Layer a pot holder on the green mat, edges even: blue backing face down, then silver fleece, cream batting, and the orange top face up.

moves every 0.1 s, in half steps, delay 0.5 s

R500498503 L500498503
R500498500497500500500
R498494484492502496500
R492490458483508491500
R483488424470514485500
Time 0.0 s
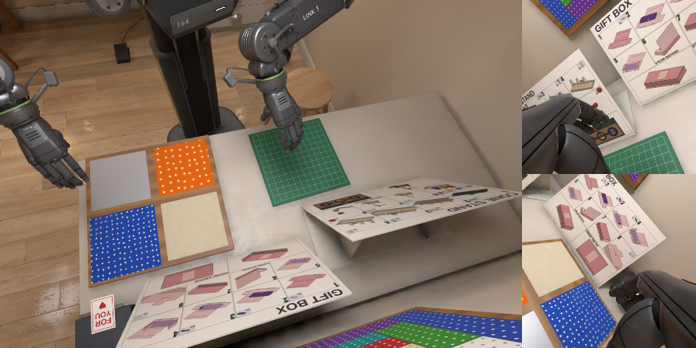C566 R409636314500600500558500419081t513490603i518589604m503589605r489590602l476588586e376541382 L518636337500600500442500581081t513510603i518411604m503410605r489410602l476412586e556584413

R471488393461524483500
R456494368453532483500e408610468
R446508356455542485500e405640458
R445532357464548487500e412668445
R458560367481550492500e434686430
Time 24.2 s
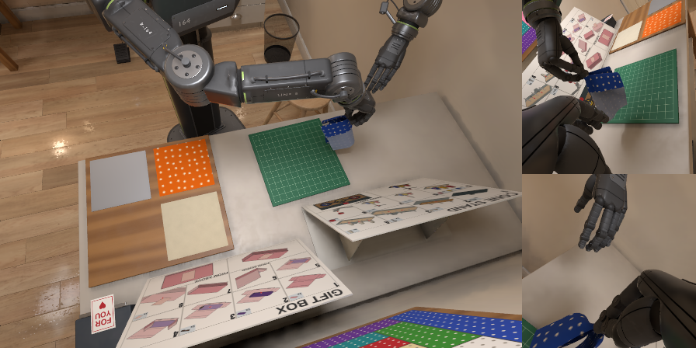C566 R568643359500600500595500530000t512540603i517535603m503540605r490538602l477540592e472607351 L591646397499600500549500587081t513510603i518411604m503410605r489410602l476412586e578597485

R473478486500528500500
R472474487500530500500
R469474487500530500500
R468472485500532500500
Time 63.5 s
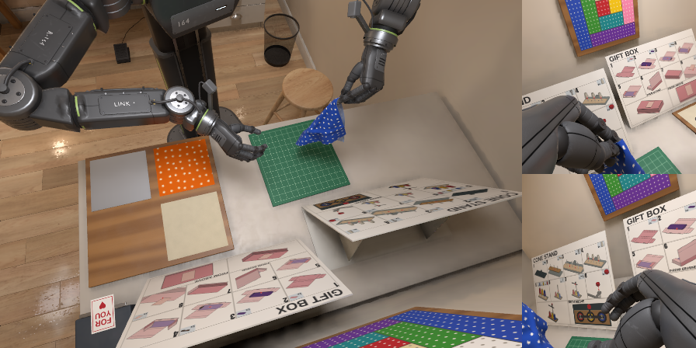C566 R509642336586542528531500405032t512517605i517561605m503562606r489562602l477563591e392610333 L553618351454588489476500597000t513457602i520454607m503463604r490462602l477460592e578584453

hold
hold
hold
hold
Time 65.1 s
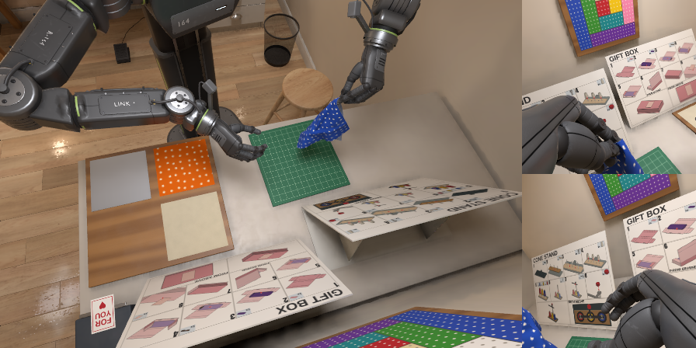C566 R509642336586542528531500405032t512517605i517561605m503562606r489562602l477563591e392610333 L553618351454588489476500597000t513457602i520454607m503463604r490462602l477460592e578584453

hold
hold
hold
hold
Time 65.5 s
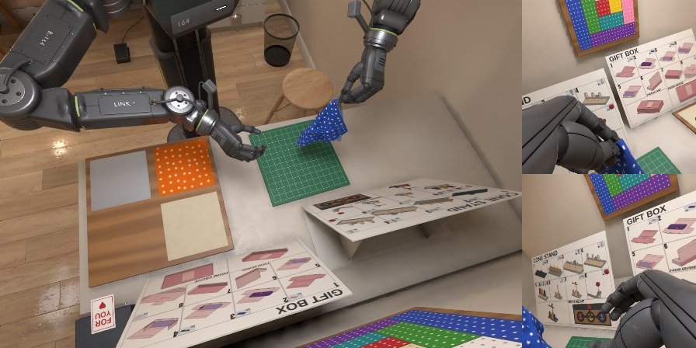C566 R509642336586542528531500405032t512517605i517561605m503562606r489562602l477563591e392610333 L553618351454588489476500597000t513457602i520454607m503463604r490462602l477460592e578584453

hold
hold
hold
hold
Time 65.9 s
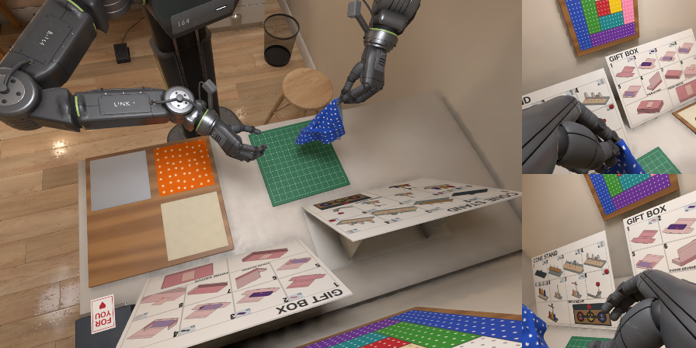C566 R509642336586542528531500405032t512517605i517561605m503562606r489562602l477563591e392610333 L553618351454588489476500597000t513457602i520454607m503463604r490462602l477460592e578584453

hold
hold
hold
hold
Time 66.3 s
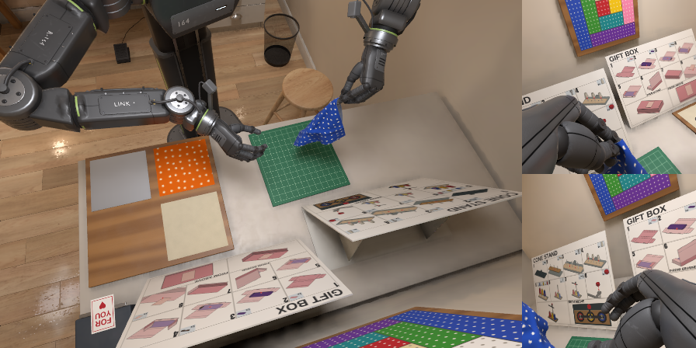C566 R509642336586542528531500405032t512517605i517561605m503562606r489562602l477563591e392610333 L553618351454588489476500597000t513457602i520454607m503463604r490462602l477460592e578584453

hold
hold
hold
hold
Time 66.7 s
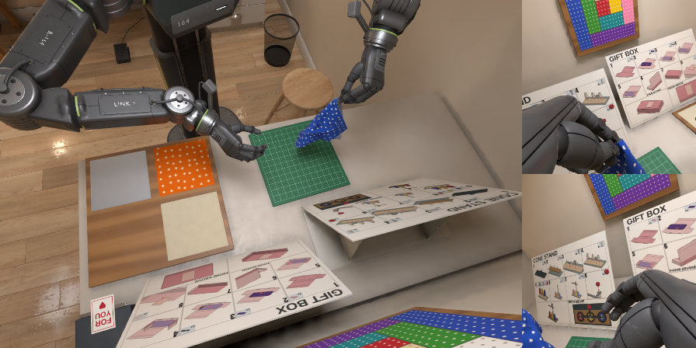C566 R509642336586542528531500405032t512517605i517561605m503562606r489562602l477563591e392610333 L553618351454588489476500597000t513457602i520454607m503463604r490462602l477460592e578584453

hold
hold
hold
hold
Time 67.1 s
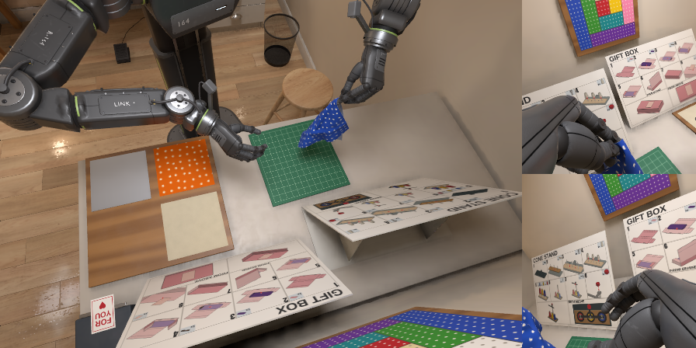C566 R509642336586542528531500405032t512517605i517561605m503562606r489562602l477563591e392610333 L553618351454588489476500597000t513457602i520454607m503463604r490462602l477460592e578584453

hold
hold
hold
hold
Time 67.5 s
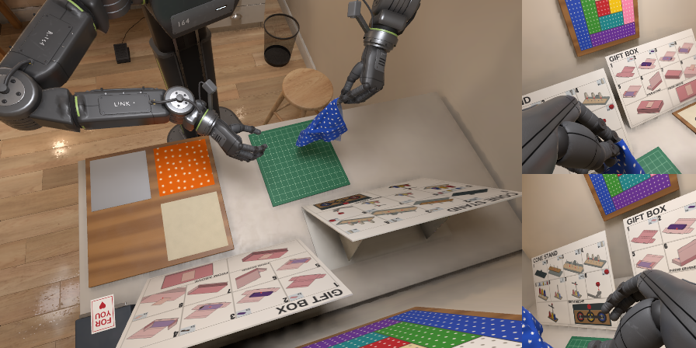C566 R509642336586542528531500405032t512517605i517561605m503562606r489562602l477563591e392610333 L553618351454588489476500597000t513457602i520454607m503463604r490462602l477460592e578584453

hold
hold
hold
hold
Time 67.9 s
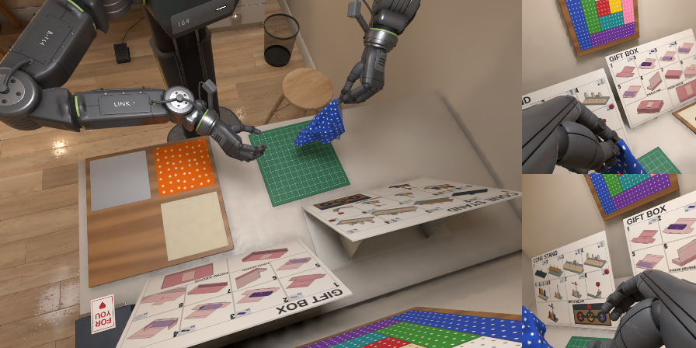C566 R509642336586542528531500405032t512517605i517561605m503562606r489562602l477563591e392610333 L553618351454588489476500597000t513457602i520454607m503463604r490462602l477460592e578584453

hold
hold
hold
hold
